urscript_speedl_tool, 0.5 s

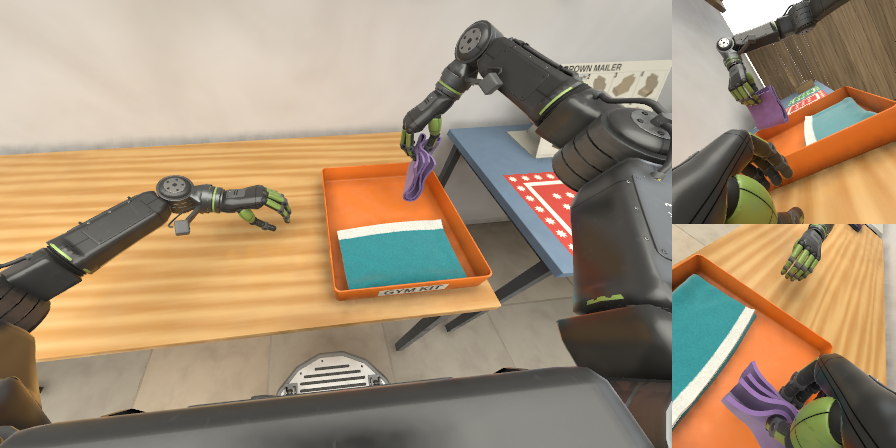R 217 342 496, 24 97 -4, -97 23 -5, 6, tips 20 38 124, 21 60 126, 3 58 125, -13 53 122, -28 55 110. L -146 448 354, 55 83 -3, -81 53 -25, 31, tips 15 -24 124, 21 -70 126, 4 -70 125, -13 -70 122, -28 -72 109. Base. Head -5 52. Camera 525, 0 79 61, 100 0 0

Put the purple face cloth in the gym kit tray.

speedl(in_tool([-0.004, 0.018, 0.068, 0.31, -0.01, -0.03]), a=5) # right
rq_move(255) # right
set_thumb([-0.002, -0.008, 0.003]) # right
set_index([0.001, 0.005, 0.003]) # right
set_middle([0.001, 0.002, 0.000]) # right
set_ring([0.000, 0.000, 0.000]) # right
set_little([0.000, 0.000, 0.000]) # right
speedl(in_tool([0.000, 0.000, 0.000, 0.00, 0.00, 0.00]), a=5) # left
rq_move(172) # left
set_thumb([0.000, 0.000, 0.000]) # left
set_index([0.000, 0.000, 0.000]) # left
set_middle([0.000, 0.000, 0.000]) # left
set_ring([0.000, 0.000, 0.000]) # left
set_little([0.000, 0.000, 0.000]) # left
set_base([0.000, 0.000, 0.000])
set_head([0.00, 0.00])
